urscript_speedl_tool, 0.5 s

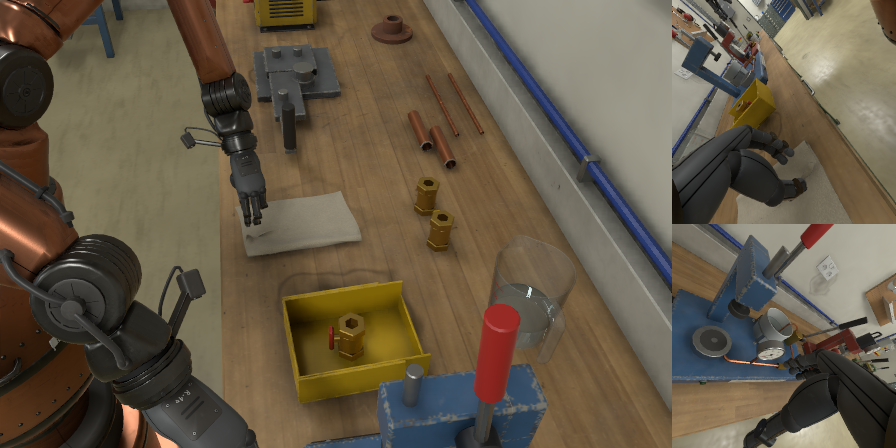R -96 550 259, 0 100 0, 80 0 -59, 81, tips 13 -10 103, 18 89 104, 3 90 105, -11 90 102. L -157 765 839, 0 100 0, -41 0 91, 28, tips 12 -19 104, 20 -60 106, 5 -60 105, -8 -34 56. Camera 827, 1 69 73, 100 -1 0

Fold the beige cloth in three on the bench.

speedl(in_tool([0.000, 0.000, 0.000, 0.00, 0.00, 0.00]), a=5) # right
rq_move(0) # right
set_thumb([0.000, 0.000, 0.000]) # right
set_index([0.000, 0.000, 0.000]) # right
set_middle([0.000, 0.000, 0.000]) # right
set_ring([0.000, 0.000, 0.000]) # right
speedl(in_tool([-0.004, 0.016, -0.019, 0.00, 0.00, -0.94]), a=5) # left
rq_move(167) # left
set_thumb([0.000, 0.000, 0.000]) # left
set_index([0.000, 0.000, 0.000]) # left
set_middle([0.000, 0.000, 0.000]) # left
set_ring([0.000, 0.000, 0.000]) # left
